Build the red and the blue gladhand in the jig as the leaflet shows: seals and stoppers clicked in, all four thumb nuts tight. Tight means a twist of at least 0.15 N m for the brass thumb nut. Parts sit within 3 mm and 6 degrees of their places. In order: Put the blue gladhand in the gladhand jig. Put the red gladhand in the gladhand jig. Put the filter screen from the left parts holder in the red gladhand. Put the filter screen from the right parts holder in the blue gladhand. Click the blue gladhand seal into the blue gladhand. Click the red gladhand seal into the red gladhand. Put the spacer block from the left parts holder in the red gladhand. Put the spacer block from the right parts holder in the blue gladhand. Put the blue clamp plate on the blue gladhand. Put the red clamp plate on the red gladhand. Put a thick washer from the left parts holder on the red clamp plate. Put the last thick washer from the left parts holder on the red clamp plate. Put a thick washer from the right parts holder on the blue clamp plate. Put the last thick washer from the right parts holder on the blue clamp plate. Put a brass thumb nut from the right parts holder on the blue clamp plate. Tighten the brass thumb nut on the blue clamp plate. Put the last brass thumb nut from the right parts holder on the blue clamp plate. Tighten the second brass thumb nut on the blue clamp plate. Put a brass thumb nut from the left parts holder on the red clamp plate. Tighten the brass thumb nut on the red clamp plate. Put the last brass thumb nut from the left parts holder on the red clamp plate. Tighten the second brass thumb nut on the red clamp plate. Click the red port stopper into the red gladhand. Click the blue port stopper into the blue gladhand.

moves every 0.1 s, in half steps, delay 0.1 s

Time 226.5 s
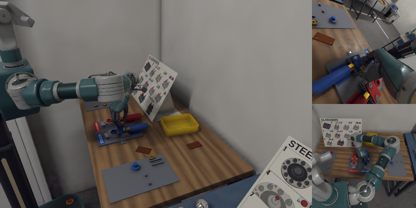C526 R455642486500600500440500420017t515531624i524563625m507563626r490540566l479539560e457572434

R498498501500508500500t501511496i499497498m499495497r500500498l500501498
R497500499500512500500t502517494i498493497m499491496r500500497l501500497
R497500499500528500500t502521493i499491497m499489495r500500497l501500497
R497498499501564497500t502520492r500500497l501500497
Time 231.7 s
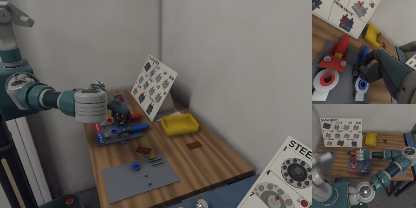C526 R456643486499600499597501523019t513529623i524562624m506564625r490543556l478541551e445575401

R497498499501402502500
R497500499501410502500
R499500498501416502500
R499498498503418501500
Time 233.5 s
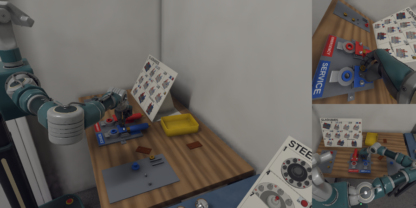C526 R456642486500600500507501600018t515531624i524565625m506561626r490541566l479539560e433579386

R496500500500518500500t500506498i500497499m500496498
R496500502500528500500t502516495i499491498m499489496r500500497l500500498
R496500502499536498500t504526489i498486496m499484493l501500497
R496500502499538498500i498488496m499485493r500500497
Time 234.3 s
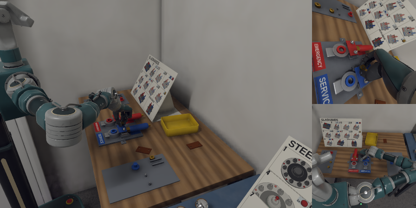C526 R455643486499600499547501588011t514535624i523561624m506559625r490541561l479540555e432580385

R496500502499542498500t505526489i498488496m500486494l500500498
R498500501499542498500t505529487i498487495m499485493r500501497l500501498
R498502501500540500500l500501498
R499500503502540499500r500501498l500501498
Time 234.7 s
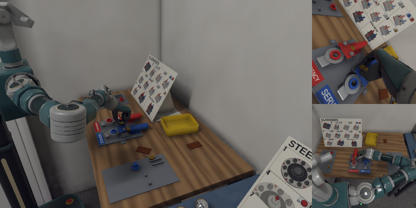C526 R455643486499600499572501569010t513535623i523561624m505559625r490542557l478541552e435578388

R499500503501542497500
R499500503499542498500
R501500502500540500500t508529486r500501499
R501500502500540500500e526484537
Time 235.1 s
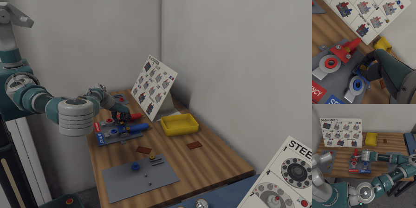C526 R455643486500600499587500549010t512535623i523560624m505559625r490542556l478541551e439577393

R501500502500542500500
R501500502499542498500
R501500502499540498500
R501500502500530500500
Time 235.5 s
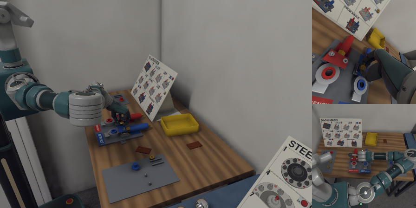C526 R455643486500600500597500524010t512535623i524560624m505559625r490543556l478541551e444574400

R500500500498522501500
R500500500498516501500
R500500500498514501500
R500500500500514500500t511529487
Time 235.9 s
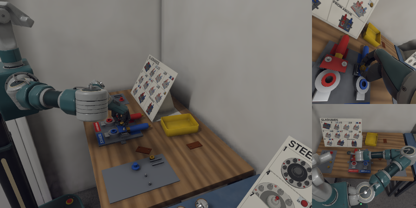C526 R455643487500600499600500510010t511535623i524560624m505559625r490543556l478541551e448574406

R500500500500514500500
hold
hold
hold
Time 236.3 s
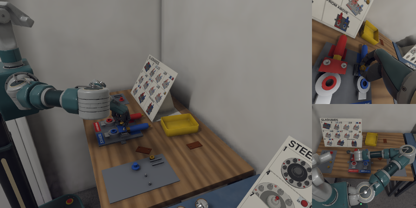C526 R455643486500600500600500503010t512535623i524560624m505559625r490543556l478541551e449574408

R500500500500514500500
R501500502500526500500
R501500502499534498500e517492536
R501500502499532498500t512530486i497488495m501485492
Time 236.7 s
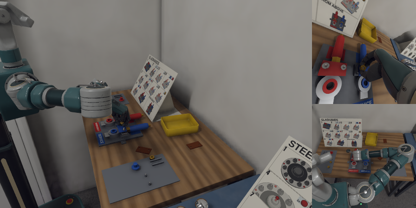C526 R455643487500600500600500492010t512535623i524560624m505559625r490543556l478541551e450574411

R501500502498526501500
R501500502498518501500
R501500502500512500500
R500500504500512500500
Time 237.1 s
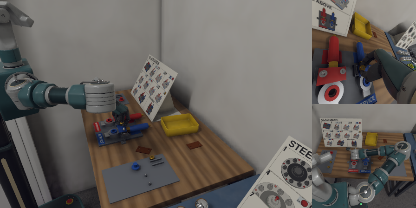C526 R455643486500600499597500477011t512534623i522560624m508559625r490543556l478541551e452573416

R500500504500512500500
R500500504500510500500
R499500503500506500500t514531486
R499500503500504500500
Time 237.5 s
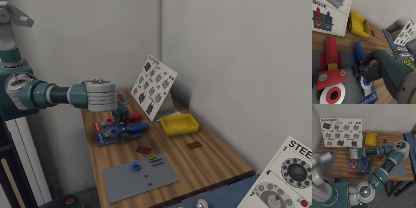C526 R455643486500600499595500470011t511534623i522560624m508559625r490543556l478541551e453573419

hold
hold
Rt512524491i499491497m497488494
R500498504t504508498i500497499m499496498
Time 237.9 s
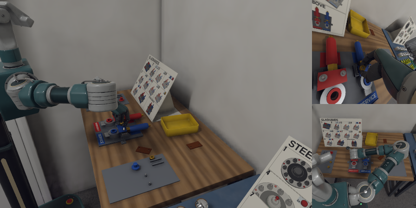C526 R455643486500600499595500469011t511534623i522560624m508559625r490543556l478541551e453573419

Rt500499500i500501500m501500500
R499496503t500499500m501501500
Rt501499500i500502500m501502500
Rt502499500i500503500m500502500
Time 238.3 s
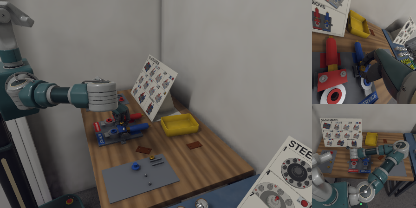C526 R456643486500600499595500469015t510531624i523561624m508561625r490543556l478541551e453573419

Rt502497499i500504500m501504499
Ri500502500m501504499
Ri500499500m500502500
R500486496500494500500t501496501i500501501m499504501r500499504l500499501
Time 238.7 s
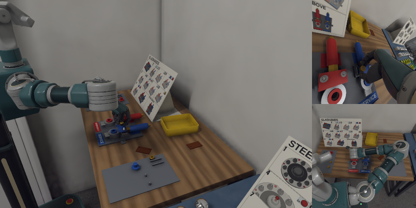C526 R456643487500600499595500469022t512528623i523565624m509565624r490543556l478541551e453573419

R504464489500482500500t502497501i501503501l501498505
R518454472500472500500t503497501i501504501m499503500r500498507l500499504
R534464449500464500500m499501500
R548484427500462500500i500502500r500501503l500500502
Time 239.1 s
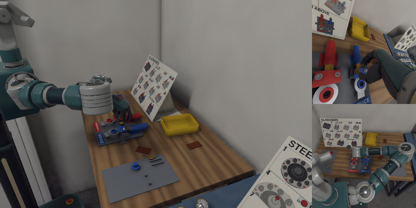C526 R458636483500600499598500482028t514525624i524567625m507569625r490541562l478540555e450571411

R555498415500462500500i500501500r500500502
R559504413500462500500r500500502
R561504412500460500500l500500502
R561504412500460500500r500499501
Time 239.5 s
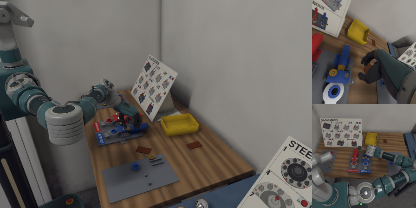C526 R472636464499600500599501512029t515524624i524569625m507569625r490541565l478540557e428581381

R560504411500462500500r500499501e408544439
R561504412499462498500l501500501e427538457
R561504412499460498500e442532470
R558510416499460498500e458522480
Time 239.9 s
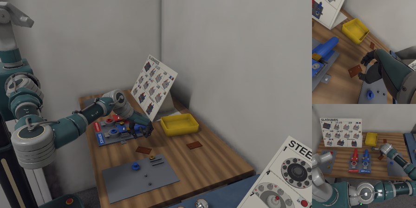C526 R484637447499600499592501538029t515524624i524569625m507569625r490540566l479540559e413588371

R553516423500462500500l500499501
R539530440500466500500
R522540466499470498500
R507538486499480498500
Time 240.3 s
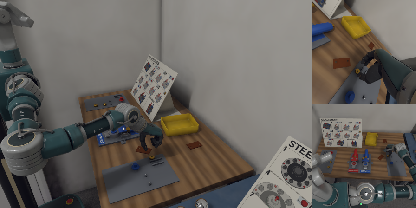C526 R493641435499600500582501557029t515524624i524569625m507569625r490540566l479539560e410589370

hold
hold
R496498502
hold
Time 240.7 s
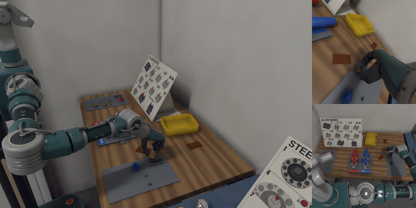C526 R494645434500600499579500562029t515524624i524569625m507569625r490540566l479539560e410589370

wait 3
R496516502500498500500t500502500m499499500
R495534504t501509498i500496499m499495498r500500498l500501498
R496540502t501502500i500499500m500499500r500501500l501500500
R498528501t501509498i499495499m500495499r500501498l501500498
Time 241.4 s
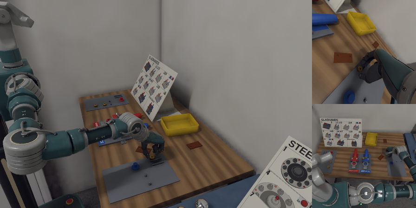C526 R493651434500600499578501562021t515530623i524566625m506566624r490540565l479539559e411589370

R498516501t500496501i500501501m500502501r500500501l500500501
R496504502
hold
hold
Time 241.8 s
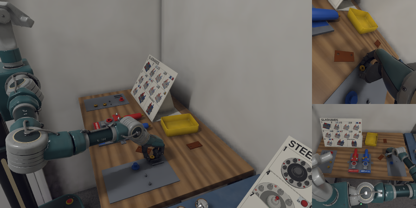C526 R493653434500600499578501562026t515527624i523567626m506567625r490540566l478539560e411588370

Rt500504501i500494500m500496501
Rm500496500
Rt500505500i500494500m500495500
Rt500506500i500494500m500494500
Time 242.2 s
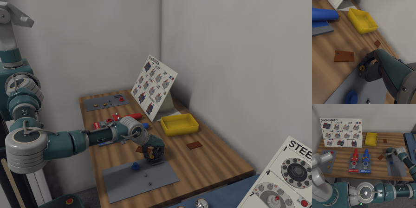C526 R493653434500600499578501562018t516530625i524562626m506563625r490540566l478539560e411588370

Rt499506500i500494500
Rt500500499i500499500m500495500
Rt500505498i499496498m500498498
Rt501511496i499494497m500496497r500500498l501500498
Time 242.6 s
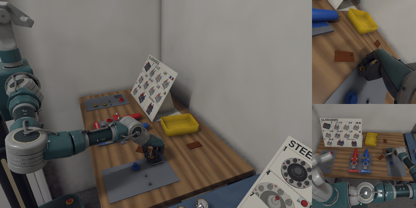C526 R493653434500600499578501562014t515530625i524559626m506559626r490540566l478539560e411588370

Rt501516495i499493497m500496497r500500497
Rt501513497i499495499m500496499l501500497
R496488502500486500500i499494498r500500497
R495470504498458501500t501511497m500495498r500500497l501500497
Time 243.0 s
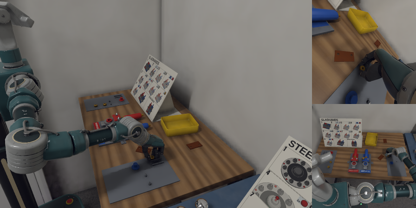C526 R493653434500600499578501563012t515533624i524559626m506560625r490540563l479539557e411588370

R493454508500434500500t501510497r500500497
R487452515500426500500t501511497i498493498m500494497r500500497l500500498
R481460522501424502500t501513496i498493498r500500497l500500498
R476468529501424502500t502515495i498492497m500494497l500500498
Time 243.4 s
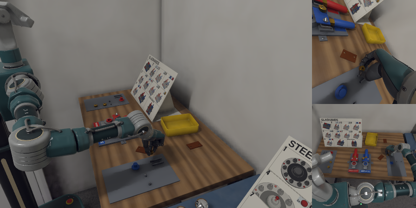C526 R492645436500600499545501589012t515532624i524559626m506560625r491540559l479539554e414587371

R471474533501424502500r499501498l500501498
R467480537500424500500m499493497
R462486542500424500500
R461490544500424500500r500501499l500501499
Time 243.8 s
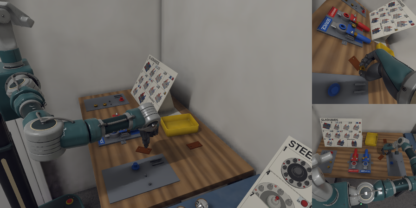C526 R487640442500600500494500600012t515533624i524559625m506560625r490541557l479540552e422584376

R461490544498424501500e551472545
R462490546499426503500e551468549
R461488544499426503500r500502499l500501499e549468550
R462490542500426500500e548474553
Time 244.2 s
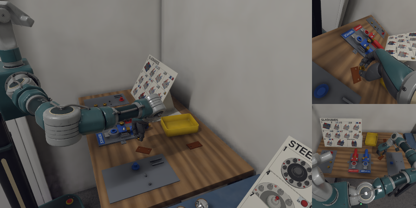C526 R479639452500600500445500583012t515533624i524559625m506560625r490541556l478541551e432578384

R466490540500424500500
R467492539501424502500
R467490539499426503500
R467490537498426501500e539480561
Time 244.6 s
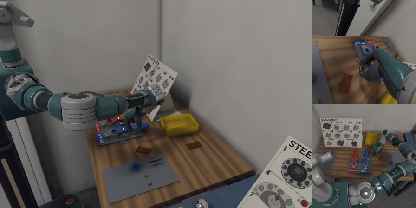C526 R473637459500600500410500544012t515533624i524559625m506560625r490543556l478542550e441574395

R467490537500426500500e534478559
R468490537500426500500e532482560
R468490537498426501500e527482558
R468492537498424501500e525484559
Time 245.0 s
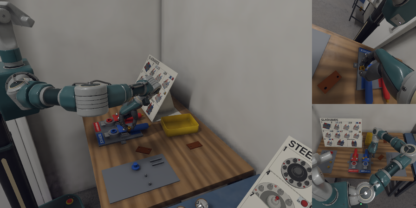C526 R466635468500600500401500488012t515533624i524559625m506560625r490543556l478542550e449569410

R468492537500424500500e521486556
R469494534500426500500e519486555
R473502528498428501500e516492550
R481516520498430501500e514496544
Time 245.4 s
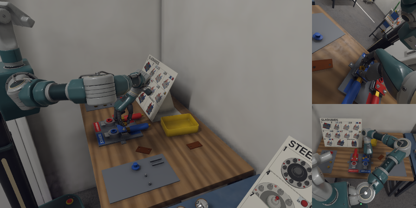C526 R461634474500600500420500440012t515533624i524559625m506560625r490543556l478542550e452566421

R490520511498444501500
R495512504500470500500
hold
hold
